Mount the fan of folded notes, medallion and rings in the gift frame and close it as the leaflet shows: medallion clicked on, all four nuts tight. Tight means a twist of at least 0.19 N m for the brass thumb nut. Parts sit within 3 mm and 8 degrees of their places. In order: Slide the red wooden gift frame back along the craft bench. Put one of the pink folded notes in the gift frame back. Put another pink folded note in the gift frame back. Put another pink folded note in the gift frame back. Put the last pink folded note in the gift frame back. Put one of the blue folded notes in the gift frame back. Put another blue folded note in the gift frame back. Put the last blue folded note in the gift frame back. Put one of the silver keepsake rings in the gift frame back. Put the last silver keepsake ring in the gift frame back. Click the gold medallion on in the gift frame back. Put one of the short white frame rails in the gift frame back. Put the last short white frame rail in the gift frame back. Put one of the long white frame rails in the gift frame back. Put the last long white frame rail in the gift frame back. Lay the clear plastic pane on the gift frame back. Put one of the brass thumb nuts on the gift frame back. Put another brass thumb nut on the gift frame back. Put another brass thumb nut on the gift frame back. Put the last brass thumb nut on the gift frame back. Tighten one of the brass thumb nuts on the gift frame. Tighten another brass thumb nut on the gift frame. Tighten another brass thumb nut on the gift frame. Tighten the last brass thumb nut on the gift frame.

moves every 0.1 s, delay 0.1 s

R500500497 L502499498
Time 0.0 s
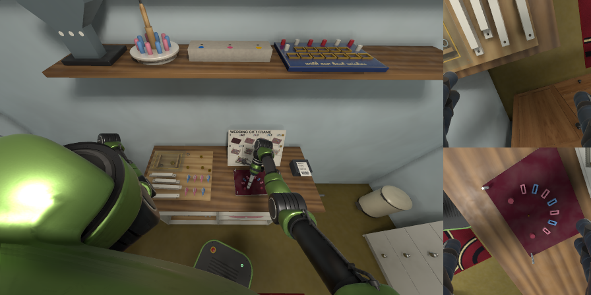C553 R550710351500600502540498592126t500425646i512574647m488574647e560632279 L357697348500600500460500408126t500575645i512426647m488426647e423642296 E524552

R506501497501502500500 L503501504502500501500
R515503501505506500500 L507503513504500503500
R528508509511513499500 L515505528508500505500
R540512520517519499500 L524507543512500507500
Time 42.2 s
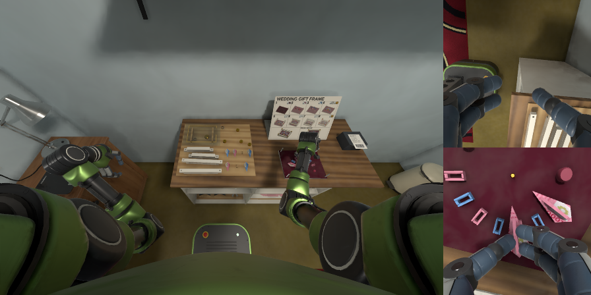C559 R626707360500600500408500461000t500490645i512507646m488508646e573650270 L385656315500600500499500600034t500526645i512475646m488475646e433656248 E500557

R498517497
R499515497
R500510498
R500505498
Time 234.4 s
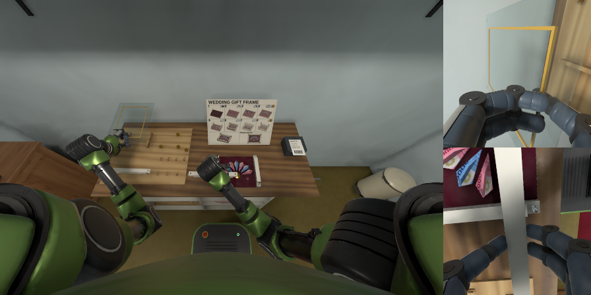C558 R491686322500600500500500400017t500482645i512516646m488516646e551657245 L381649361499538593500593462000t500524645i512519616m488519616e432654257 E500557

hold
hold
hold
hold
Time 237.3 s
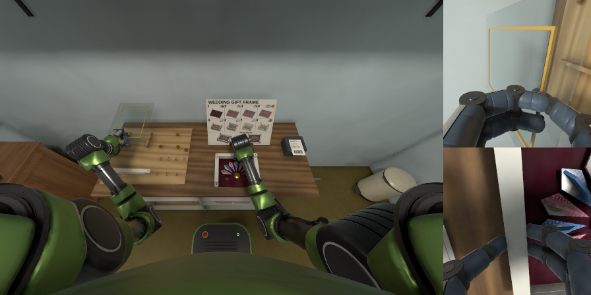C559 R525702359502600497501497400017t500482645i512516646m488516646e551655259 L381649361499538593500593462000t500524645i512519616m488519616e431654256 E500557

hold
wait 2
R501501499t500509497i500491497m500492497
Rt500503499i500497499m500497499
Rt500499500i500501500m500501500
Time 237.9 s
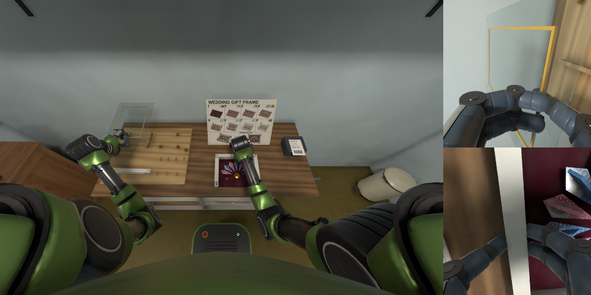C559 R525703359502600497501497400017t500482645i512517646m488517646e551655259 L381649361499538593500593462000t500524645i512519616m488519616e431654257 E500557

Rt500498500i500502500m500502500
Rt500497500i500503500m500503500
Rt500496500i500504500m500504500
hold
Rt500497500i500503500m500503500
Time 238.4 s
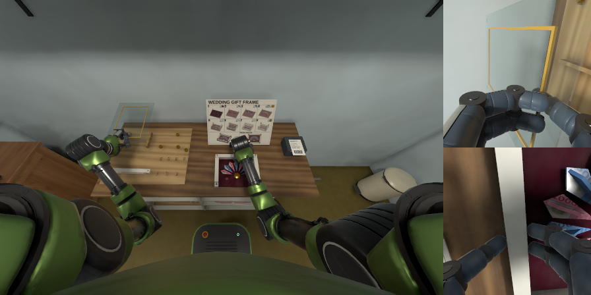C559 R525703359502600497501497400026t500478645i512521646m488521646e551655259 L381649361499538593500593462000t500524645i512519616m488519616e431654256 E500557

Ri500502500
R500500498m500502500
R500498498t500499500i500501500
R500490499
R501480499
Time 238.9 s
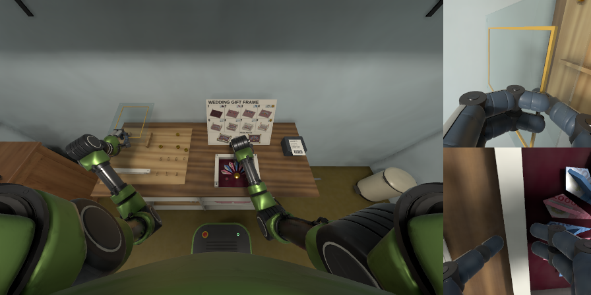C559 R525703359502600497501497400030t500476645i512523647m488524646e551655258 L381649361499538593500593462000t500524645i512519616m488519616e431654256 E500557

R501467499
R501459499
R501460499
R500467499
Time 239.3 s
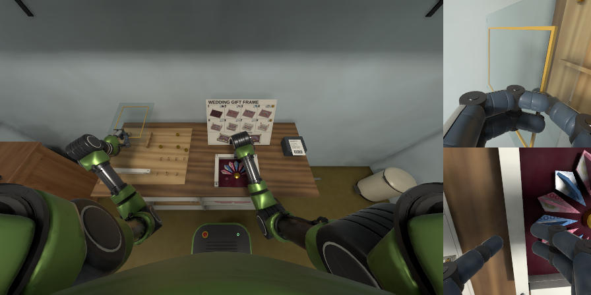C559 R525691359502600498501498400031t500475645i512524647m488524646e551654261 L381649361499538593500593462000t500524645i512519616m488519616e431654256 E500557

R501481498
R501491498
hold
hold
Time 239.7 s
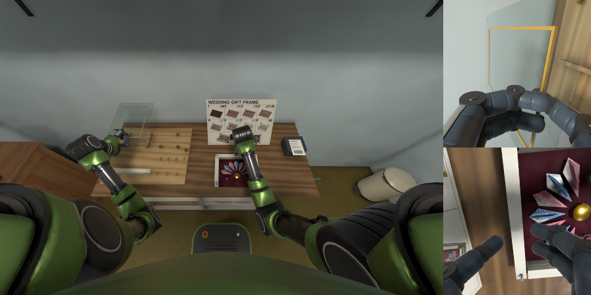C559 R525684359502600497501497400031t500475645i512524647m488524646e550654262 L381649361499538593500593462000t500524645i512519616m488519616e431654256 E500557

hold
hold
B499505500
B498513500
B496522500
